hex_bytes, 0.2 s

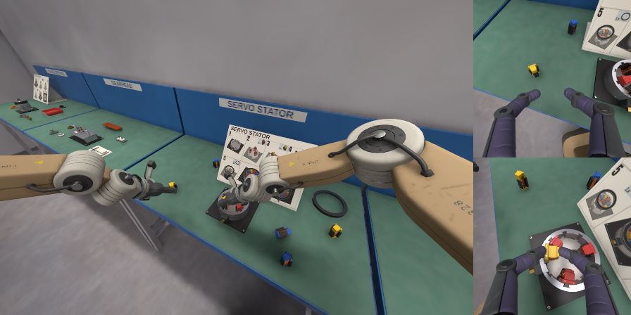R -41 508 405, -42 77 48, 75 0 66, 17, tips 0 -17 144, 0 17 145. L -269 463 413, 10 75 65, 99 0 -15, 38, tips 0 28 146, 0 -27 146. Base. Head -1 37. Camera 614, 0 60 80, 100 0 0

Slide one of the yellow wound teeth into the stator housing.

7D5801834800800800FB8800800800800800800800800800800800800B1A800800800800800800800800800800800
